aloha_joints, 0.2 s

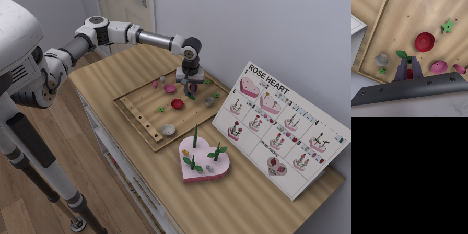R joints -19 87 94 95 94 86 76, 714 -254 78, 1 0 -100, -48 88 -1, 14. Torso joints 690. Base. Camera 3 -637 858, 55 35 -76, 54 -84 0
[-0.339, 1.510, 1.639, 1.660, 1.646, 1.505, 1.318, 0.13, 0.690, 0.000, 0.000, 0.000]

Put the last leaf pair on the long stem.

[-0.295, 1.558, 1.596, 1.723, 1.592, 1.552, 1.364, 0.00, 0.690, 0.000, 0.000, 0.000]
